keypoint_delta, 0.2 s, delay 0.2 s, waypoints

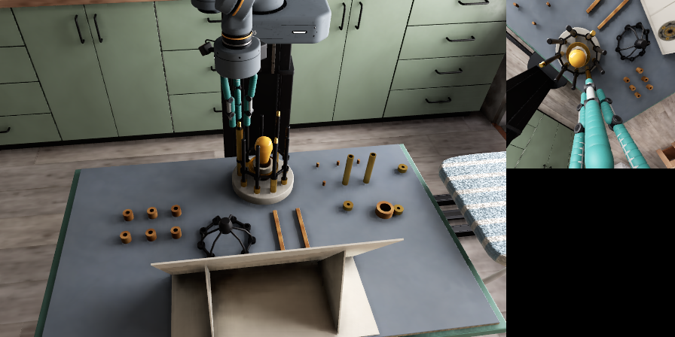R -29 639 849, 1 100 -1, 15 -1 -99, 25. Base. Camera 863, 0 69 72, 100 -1 0

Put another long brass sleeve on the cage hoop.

R545452497497500507499501497 B500500500
